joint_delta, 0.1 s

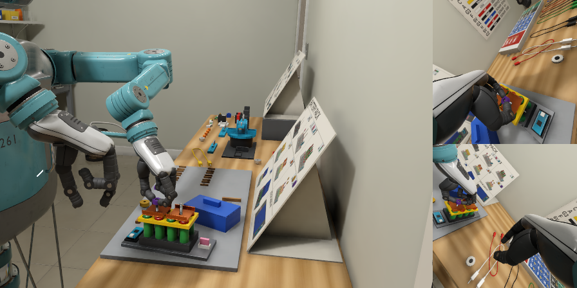R joints 110 76 -88 133 74 -71 47, 440 -265 197, 0 0 -100, 97 24 0, 12, tips 15 28 125, 15 66 125, 6 44 74. L joints 101 12 -100 103 55 -64 71, 479 -64 97, 0 0 -100, -85 52 0, 4, tips 18 -33 106, 18 -61 108, 6 -44 65. Torso joints 282. Camera 700 -760 442, -14 95 -28, 99 15 2

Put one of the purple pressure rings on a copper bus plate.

R500500500500500500500499t500500500i500500500m500500500 L491499495498489503503496t500498499i501503499m500500500
